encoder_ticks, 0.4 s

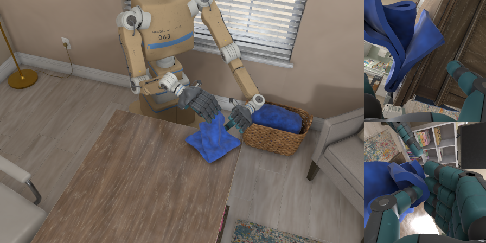R joints 36 10 102 31 -64 -2, 739 -86 923, 80 49 -35, 40 1 92, 0, tips 0 -14 180, 43 8 184, 14 8 184, -14 8 184, -43 8 184. L joints 59 12 16 106 -71 -78, 747 8 762, 30 -95 -10, -53 -8 -84, 150, tips 0 55 180, 43 -121 168, 14 -121 168, -14 -121 168, -43 -121 168. Torso joints 366. Camera 1728 -751 2145, -61 31 -73, 45 89 0
2457,2158,3213,2405,1323,2021,0,0,-14,180,43,8,184,14,8,184,-14,8,184,-43,8,184,2722,2185,2228,3252,1239,1162,150,0,55,180,43,-121,168,14,-121,168,-14,-121,168,-43,-121,168,366

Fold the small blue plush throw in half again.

2558,2135,3119,2337,1281,2058,0,0,1,175,43,2,181,14,2,181,-14,2,181,-43,2,181,2722,2185,2227,3252,1238,1162,150,0,56,180,43,-121,168,14,-121,168,-14,-121,168,-43,-121,168,366
